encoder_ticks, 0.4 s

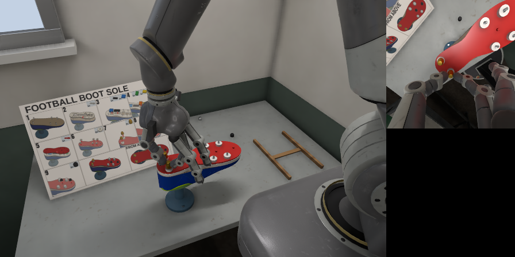R joints -48 17 -17 127 -3 42 145, 407 223 200, 0 0 -100, -65 -76 0, 10, tips 0 -17 176, 30 95 176, 0 16 178, -30 94 176. Torso joints 805. Base. Camera -78 331 656, 76 -28 -59, -36 -93 -2
1499,2244,1854,3496,2017,2528,3697,10,0,-17,176,30,95,176,0,16,178,-30,94,176,805,0,0,2048

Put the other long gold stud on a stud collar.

1606,2241,1971,3492,1957,2532,3176,18,0,-21,176,30,99,174,0,19,178,-30,98,174,805,0,0,2048
